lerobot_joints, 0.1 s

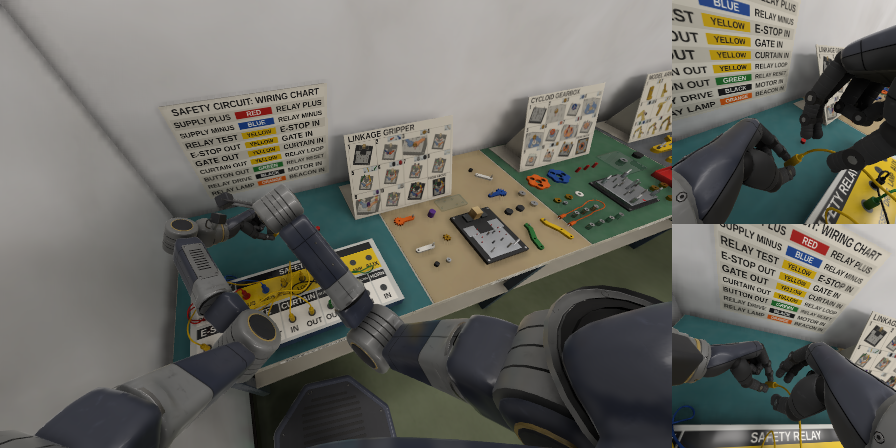R joints -37 36 1 86 -18 -85 49, 535 77 195, 6 27 -96, 98 -20 0, 24, tips 15 27 125, 24 67 126, 6 67 126, -10 40 66, -21 39 60. L joints -24 38 59 68 25 -88 -31, 568 93 119, -17 -69 -71, -96 28 -4, 1, tips 15 -34 125, 16 -57 127, 7 -44 68, -10 -42 60, -22 -40 55. Torso joints 704. Base. Head -11 52. Camera 108 -14 708, 61 -12 -78, -19 -98 0
{"right_j1.pos": -37.1, "right_j2.pos": 35.5, "right_j3.pos": 1.1, "right_j4.pos": 85.7, "right_j5.pos": -18.1, "right_j6.pos": -84.6, "right_j7.pos": 48.5, "right_grip.pos": 25, "right_thumb_x.pos": 15.1, "right_thumb_y.pos": 27.5, "right_thumb_z.pos": 124.7, "right_index_x.pos": 23.9, "right_index_y.pos": 66.5, "right_index_z.pos": 125.7, "right_middle_x.pos": 5.8, "right_middle_y.pos": 66.6, "right_middle_z.pos": 125.6, "right_ring_x.pos": -10.0, "right_ring_y.pos": 39.9, "right_ring_z.pos": 66.1, "right_little_x.pos": -21.1, "right_little_y.pos": 38.8, "right_little_z.pos": 59.7, "left_j1.pos": -23.8, "left_j2.pos": 38.4, "left_j3.pos": 58.8, "left_j4.pos": 68.2, "left_j5.pos": 25.4, "left_j6.pos": -87.6, "left_j7.pos": -31.2, "left_grip.pos": 1, "left_thumb_x.pos": 15.1, "left_thumb_y.pos": -34.3, "left_thumb_z.pos": 124.7, "left_index_x.pos": 15.8, "left_index_y.pos": -57.1, "left_index_z.pos": 126.5, "left_middle_x.pos": 6.5, "left_middle_y.pos": -44.3, "left_middle_z.pos": 67.7, "left_ring_x.pos": -9.6, "left_ring_y.pos": -41.8, "left_ring_z.pos": 60.0, "left_little_x.pos": -21.6, "left_little_y.pos": -39.8, "left_little_z.pos": 54.6, "t1.pos": 703.6, "forward.pos": 0.0, "left.pos": 0.0, "turn_left.pos": 0.0, "pan.pos": -11.0, "tilt.pos": 51.5}

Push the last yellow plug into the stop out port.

{"right_j1.pos": -37.1, "right_j2.pos": 35.5, "right_j3.pos": 1.1, "right_j4.pos": 85.6, "right_j5.pos": -18.1, "right_j6.pos": -84.6, "right_j7.pos": 48.6, "right_grip.pos": 25, "right_thumb_x.pos": 15.3, "right_thumb_y.pos": 27.5, "right_thumb_z.pos": 124.8, "right_index_x.pos": 23.1, "right_index_y.pos": 66.9, "right_index_z.pos": 125.5, "right_middle_x.pos": 5.8, "right_middle_y.pos": 67.1, "right_middle_z.pos": 125.4, "right_ring_x.pos": -10.0, "right_ring_y.pos": 40.0, "right_ring_z.pos": 65.5, "right_little_x.pos": -20.8, "right_little_y.pos": 38.6, "right_little_z.pos": 59.8, "left_j1.pos": -28.0, "left_j2.pos": 36.0, "left_j3.pos": 62.4, "left_j4.pos": 70.9, "left_j5.pos": 28.0, "left_j6.pos": -86.6, "left_j7.pos": -25.5, "left_grip.pos": 0, "left_thumb_x.pos": 15.9, "left_thumb_y.pos": -40.9, "left_thumb_z.pos": 123.4, "left_index_x.pos": 16.8, "left_index_y.pos": -50.0, "left_index_z.pos": 124.4, "left_middle_x.pos": 6.5, "left_middle_y.pos": -44.3, "left_middle_z.pos": 67.8, "left_ring_x.pos": -9.6, "left_ring_y.pos": -41.8, "left_ring_z.pos": 60.1, "left_little_x.pos": -21.4, "left_little_y.pos": -39.8, "left_little_z.pos": 54.7, "t1.pos": 703.6, "forward.pos": 0.0, "left.pos": 0.0, "turn_left.pos": 0.0, "pan.pos": -10.9, "tilt.pos": 51.5}
